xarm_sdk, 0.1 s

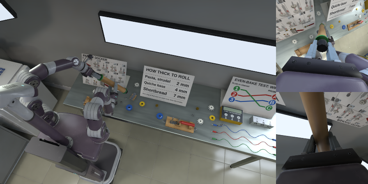R 478 -129 247, 96 15 22, -3 88 -47, 44. L 425 -48 407, 26 -43 -86, -55 -80 24, 34. Base. Camera -223 -564 1474, 48 16 -86, 28 -96 -2
right.set_servo_cartesian([477.6, -129.2, 246.6, -64.8, 59.1, -59.1])
right.set_gripper_position(394)
left.set_servo_cartesian([425.3, -48.2, 407.1, 164.5, -26.4, -27.6])
left.set_gripper_position(305)
base.move(0.0, 0.0, 0.0)

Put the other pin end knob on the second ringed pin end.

right.set_servo_cartesian([478.0, -129.2, 247.7, -64.6, 58.9, -59.0])
right.set_gripper_position(301)
left.set_servo_cartesian([425.9, -49.3, 404.3, 164.5, -26.4, -27.6])
left.set_gripper_position(0)
